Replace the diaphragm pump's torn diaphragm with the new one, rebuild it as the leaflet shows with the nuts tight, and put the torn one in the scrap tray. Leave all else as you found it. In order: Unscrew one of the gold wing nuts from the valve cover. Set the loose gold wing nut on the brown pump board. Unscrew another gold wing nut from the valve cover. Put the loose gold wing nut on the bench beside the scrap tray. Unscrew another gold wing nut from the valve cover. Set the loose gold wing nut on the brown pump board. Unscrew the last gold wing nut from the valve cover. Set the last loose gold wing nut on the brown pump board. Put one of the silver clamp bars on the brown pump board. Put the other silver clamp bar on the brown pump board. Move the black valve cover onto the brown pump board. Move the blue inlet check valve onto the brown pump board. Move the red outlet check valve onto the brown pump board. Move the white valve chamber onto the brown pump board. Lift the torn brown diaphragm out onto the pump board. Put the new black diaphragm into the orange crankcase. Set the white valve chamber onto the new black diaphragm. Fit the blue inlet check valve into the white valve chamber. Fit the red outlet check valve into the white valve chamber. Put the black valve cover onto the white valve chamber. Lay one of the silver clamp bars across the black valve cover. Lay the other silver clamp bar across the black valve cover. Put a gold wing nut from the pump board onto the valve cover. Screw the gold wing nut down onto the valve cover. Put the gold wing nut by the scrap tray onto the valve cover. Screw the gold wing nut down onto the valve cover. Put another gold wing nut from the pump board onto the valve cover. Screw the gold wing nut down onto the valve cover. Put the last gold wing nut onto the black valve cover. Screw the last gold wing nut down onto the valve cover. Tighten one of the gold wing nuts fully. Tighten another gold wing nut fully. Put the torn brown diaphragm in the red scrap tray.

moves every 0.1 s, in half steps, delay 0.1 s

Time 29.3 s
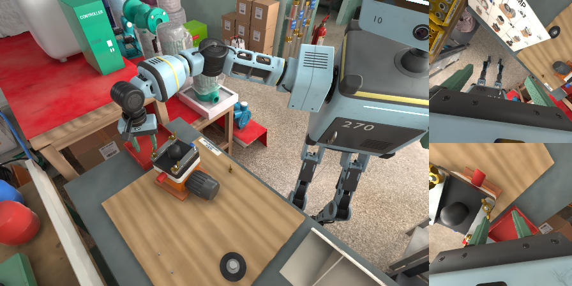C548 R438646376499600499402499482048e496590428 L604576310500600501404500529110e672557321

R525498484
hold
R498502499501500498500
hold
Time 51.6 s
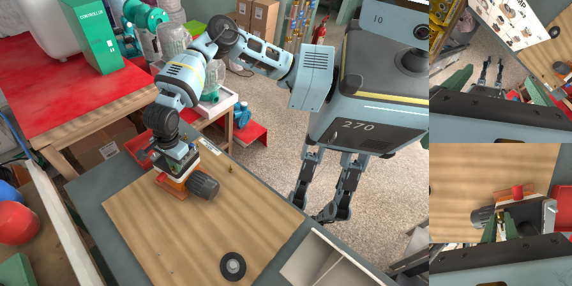C548 R463650358500600500417500556017e502571421 L604576310500600501404500529110e672557321

R500500500500466500500
R500500500500434500500e492516508
R500500500498418499500
R500500500498414499500
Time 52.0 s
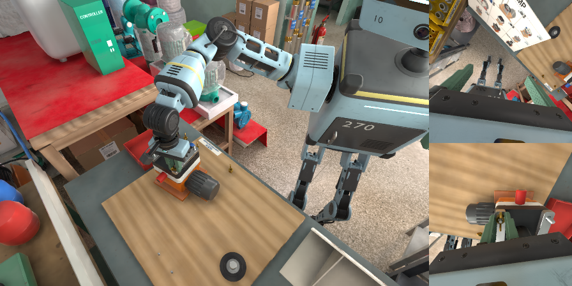C548 R463650358500600500402500520017e501574422 L604576310500600501404500529110e672557321

R500500500500414500500e492520508
R498500499500416500500
R498500499500414500500
R498500499500418500500e495516505
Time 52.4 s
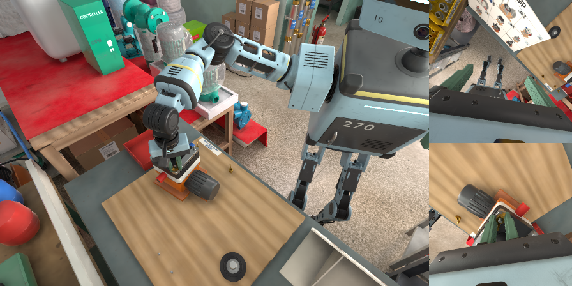C548 R463650358500600500409500459017e499579424 L604576310500600501404500529110e672557321

R498500499498448499500
hold
R498500499500498500500
hold
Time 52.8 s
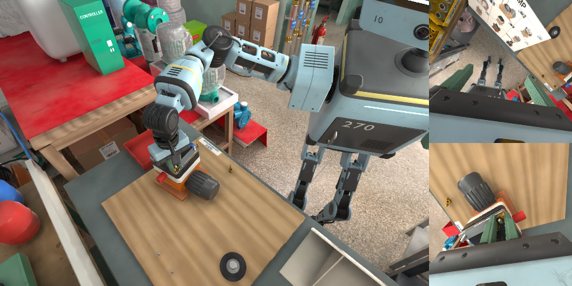C548 R463650358500600500421500439017e498580425 L604576310500600501404500529110e672557321

hold
R498498499500500500531
R499496496
R501486482
R503480474500502500500
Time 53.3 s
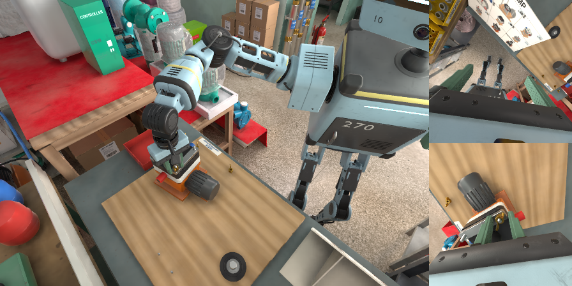C548 R463648356500600500421500439047e499579423 L604576310500600501404500529110e672557321

R488484499500504500500
R469494531500506500500
R451502534500506500500
R446502514500506500500
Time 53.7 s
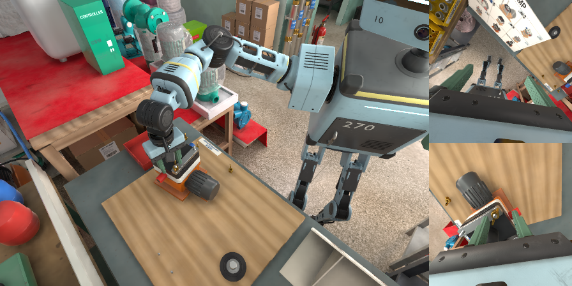C548 R457646359500600500419500441048e498580424 L604576311500600501404500529110e672557321

R455500484500508500500
R472498459499508502500
R501500444499506502500
R523500444499506502500
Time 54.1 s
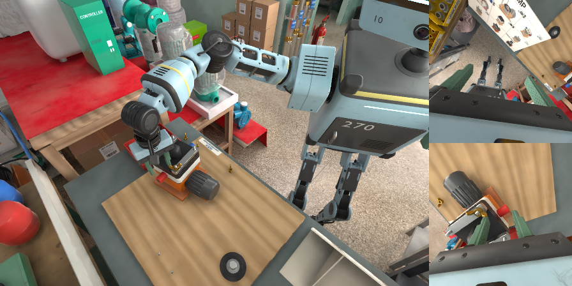C548 R452646353500600500416500445048e498579413 L604576310500600501404500529110e672557321

R541500461500506500500
R552500485500508500500e508480510
R545500516500508500500
R530498541498506499500
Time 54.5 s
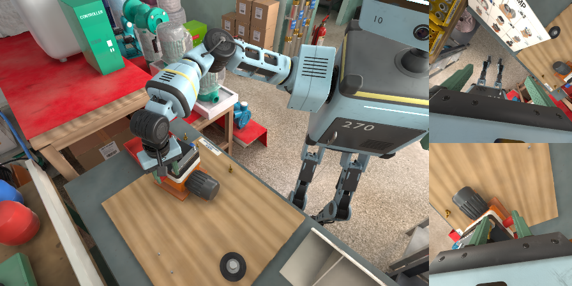C548 R460646349500600500414500450047e500576414 L604576310500600501404500529110e672557321

R506500555498506499500
R482500559501506498500
R458502547502506499500
R446502525502508501500
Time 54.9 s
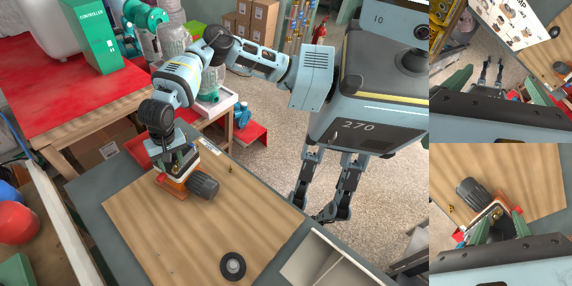C548 R458646360500600499411500454048e499579425 L604576310500600501404500529110e672557321

R453500491502508501500
R466500464500506500500
R490500445500506500500
R514500442499506502500
